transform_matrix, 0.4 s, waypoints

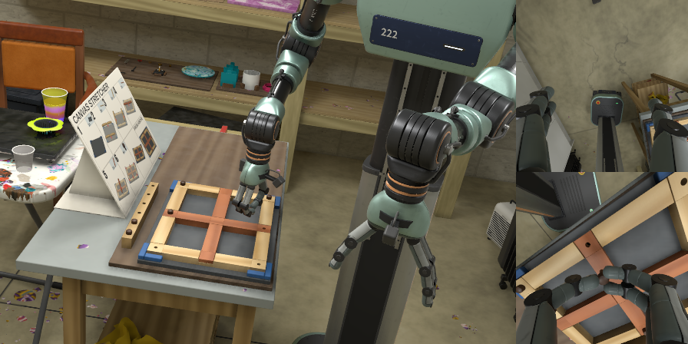R 181 -312 86, 0 0 -100, 98 -18 0, 4, tips 0 -12 129, 12 9 130, -12 9 131. L 639 94 340, 0 0 -100, 0 -100 0, 126, tips 0 75 145, 12 -74 147, -12 -74 147. Base. Camera 1463 177 891, -84 -32 -45, -41 90 13
right matrix: 0.176 0.984 -0.001 0.181 0.984 -0.176 -0.001 -0.312 -0.001 0.000 -1.000 0.086; gripper: 0.004; thumb: 0.000 -0.012 0.129; index: 0.012 0.009 0.130; middle: -0.012 0.009 0.131
left matrix: 1.000 0.001 -0.003 0.639 0.001 -1.000 0.002 0.094 -0.003 -0.002 -1.000 0.340; gripper: 0.126; thumb: 0.000 0.075 0.145; index: 0.012 -0.074 0.147; middle: -0.012 -0.074 0.147
base: 0.000 0.000 0.000

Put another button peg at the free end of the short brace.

right matrix: 0.176 0.984 -0.001 0.166 0.984 -0.176 0.000 -0.272 0.000 -0.001 -1.000 0.074; gripper: 0.000; thumb: 0.000 -0.008 0.127; index: 0.012 0.005 0.128; middle: -0.012 0.004 0.128
left matrix: 1.000 0.001 -0.002 0.639 0.001 -1.000 0.001 0.095 -0.002 -0.001 -1.000 0.340
